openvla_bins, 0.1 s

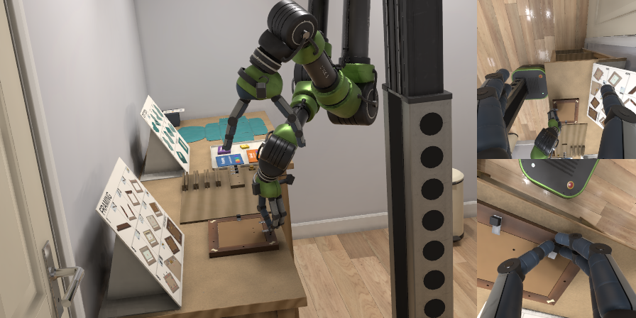R 94 182 1691, 13 95 28, 54 17 -83, 3, tips 0 -12 145, 12 7 145, -12 11 145. L 51 -36 1214, 9 96 26, -99 6 10, 126, tips 0 75 145, 12 -74 147, -12 -74 147. Base. Camera 1502, -11 -95 -28

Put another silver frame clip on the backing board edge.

128 128 128 128 128 128 0 128 128 128 128 128 128 128 128 128 128 128 128 128 128 128 255 128 128 128 128 128 128 128 128 128 128 128 128
